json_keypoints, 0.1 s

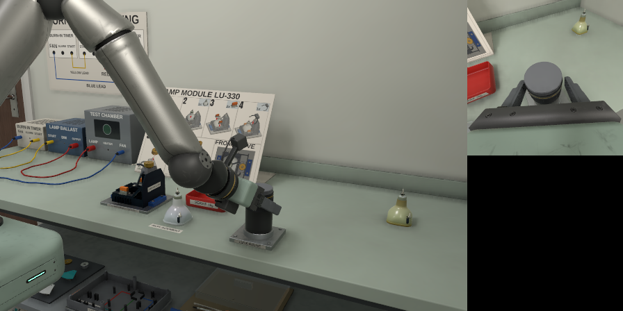R 464 427 78, 29 80 -53, 94 -34 0, 75. Base. Camera 775 -348 405, -42 87 -26, 90 44 2
{"arm": {"points": [429.7, 331.5, 142.6, 419.4, 443.0, 78.6, 508.5, 410.8, 78.4]}, "base": [0.0, 0.0, 0.000]}

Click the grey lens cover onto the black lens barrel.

{"arm": {"points": [429.4, 331.6, 142.8, 421.7, 442.1, 78.6, 506.1, 411.6, 78.6]}, "base": [-0.1, 0.0, 0.000]}
